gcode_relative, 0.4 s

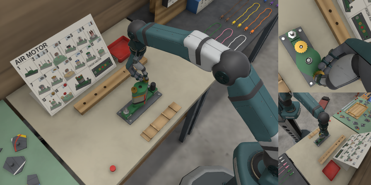R 473 -402 168, -54 27 -80, 71 -36 -60, 11, tips 15 35 124, 21 63 125, 4 60 126. Base. Camera 514 238 964, -2 -58 -82, -100 3 0

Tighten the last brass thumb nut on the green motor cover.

G91 G1 X-5.0 Y-6.0 Z0.1 A0.2 B0.1 C-48.5 S0.0
M100 (thumb) 0.8 3.9 -1.7
M100 (index) 0.0 -4.8 -1.1
M100 (middle) -0.1 -1.7 -0.6
